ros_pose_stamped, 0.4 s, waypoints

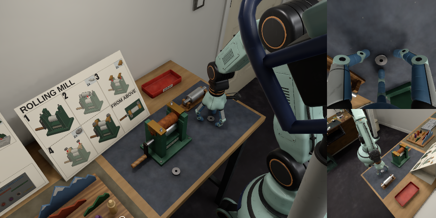R 300 -169 17, 0 0 -100, -18 98 0, 61, tips 0 -39 147, 33 19 146, -33 19 147. Base. Camera 47 519 820, 40 -56 -73, -81 -59 0
pose: {position: {x: 0.3002, y: -0.1693, z: 0.0170}, orientation: {x: -0.092, y: 0.996, z: -0.002, w: 0.001}}
gripper: {position: 0.0615}
thumb: {thumb_x: 0.0000, thumb_y: -0.0392, thumb_z: 0.1466}
index: {index_x: 0.0334, index_y: 0.0192, index_z: 0.1464}
middle: {middle_x: -0.0334, middle_y: 0.0193, middle_z: 0.1465}
base: {forward: 0.0000, left: 0.0000, turn_left: 0.000}

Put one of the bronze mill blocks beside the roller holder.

pose: {position: {x: 0.3016, y: -0.1650, z: 0.1580}, orientation: {x: -0.051, y: 0.999, z: -0.001, w: 0.003}}
gripper: {position: 0.0617}
thumb: {thumb_x: 0.0000, thumb_y: -0.0400, thumb_z: 0.1462}
index: {index_x: 0.0334, index_y: 0.0192, index_z: 0.1463}
middle: {middle_x: -0.0343, middle_y: 0.0198, middle_z: 0.1460}
base: {forward: -0.0002, left: -0.0001, turn_left: 0.000}
